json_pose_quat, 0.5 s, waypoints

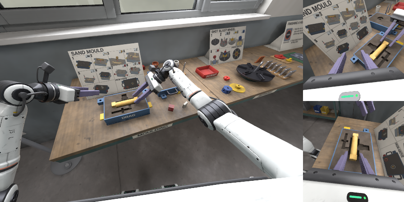R 567 42 73, -15 75 -64, 98 21 1, 45. L 565 264 153, 69 -32 -65, -42 -91 0, 60. Base. Head -6 48. Camera 148 -8 513, 66 -7 -75, -10 -99 0
{"right": {"position": [0.567, 0.042, 0.073], "rotation": [0.328, -0.570, -0.704, -0.269], "gripper": 0.045}, "left": {"position": [0.565, 0.264, 0.153], "rotation": [0.091, 0.886, -0.196, 0.410], "gripper": 0.060}, "base": [0.000, 0.000, 0.000], "head": [-0.104, 0.846]}

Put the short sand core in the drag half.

{"right": {"position": [0.569, 0.029, 0.093], "rotation": [0.327, -0.573, -0.701, -0.271], "gripper": 0.046}, "left": {"position": [0.562, 0.245, 0.156], "rotation": [0.105, 0.879, -0.225, 0.407], "gripper": 0.054}}
